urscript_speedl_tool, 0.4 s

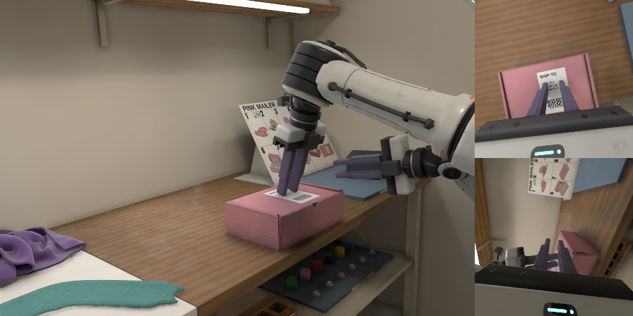R 246 248 1041, -77 17 62, 14 99 -9, 20. L 111 286 1017, -20 95 22, 75 0 66, 30. Base. Camera 380, -1 20 98, 100 4 0

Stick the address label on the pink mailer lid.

speedl(in_tool([0.000, 0.000, 0.000, 0.00, 0.00, 0.00]), a=5) # right
rq_move(215) # right
speedl(in_tool([-0.024, 0.001, -0.004, 0.00, 0.00, 0.00]), a=5) # left
rq_move(196) # left
set_base([0.000, 0.000, 0.000])
